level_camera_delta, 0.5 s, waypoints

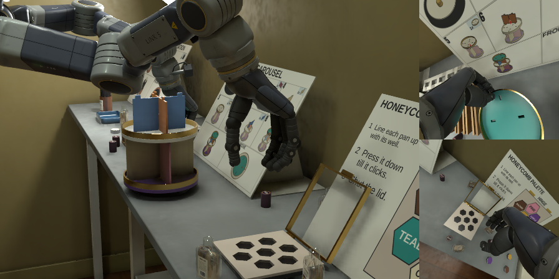R 65 231 772, -16 98 -7, 92 18 36, 40, tips 15 19 124, 21 74 125, 4 74 126, -13 75 122, -28 77 110. L -84 361 1431, -23 96 -19, -73 -30 -62, 0, tips 15 -41 124, 20 -55 126, 4 -54 125, -13 -48 122, -28 -50 109. Base. Camera 431, 0 25 97, 100 0 0

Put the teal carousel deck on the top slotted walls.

R500499500500500500499t500500500i500500500m500500500r500500500l500500500 L537322434498507498500t502483493i500511496m501506497r500500500l500500500
